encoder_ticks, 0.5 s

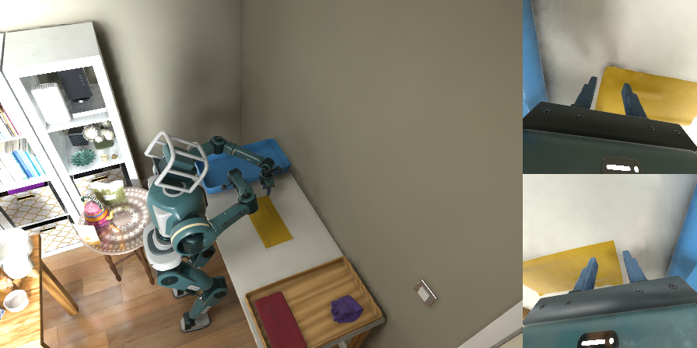R joints 89 -19 -111 71 -98 73 -87, 412 161 816, 24 -5 -97, -1 100 -6, 46. L joints 79 29 -90 73 -95 80 46, 551 161 827, 0 -5 -100, 4 -100 5, 45. Torso joints 356. Base. Camera -37 -1085 2451, 27 62 -73, 93 -36 4
3064,1831,780,2853,935,2880,1054,46,2949,2383,1023,2880,962,2959,2575,45,356,0,0,2048

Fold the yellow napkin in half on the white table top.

3031,1818,755,2807,922,2860,1029,46,2912,2375,1015,2857,947,2916,2554,45,356,0,0,2048
